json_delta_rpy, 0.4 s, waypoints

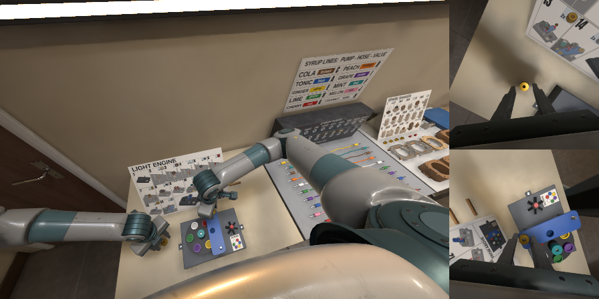R 353 -33 133, 0 -1 -100, -84 54 -1, 35. L 319 209 38, 0 0 -100, 63 -78 -1, 46. Base. Camera 130 -21 811, 62 -18 -76, -28 -96 0

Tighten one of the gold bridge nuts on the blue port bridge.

{"right": {"position": {"x": 0.8, "y": -1.3, "z": 0.2}, "rotation": {"roll": 0.0, "pitch": 0.2, "yaw": 60.6}}, "left": {"position": {"x": 0.3, "y": 0.0, "z": 0.2}, "rotation": {"roll": -0.1, "pitch": 0.1, "yaw": 0.0}}, "base": {"forward": 0.5, "left": 0.0, "turn_left": 0.0}}
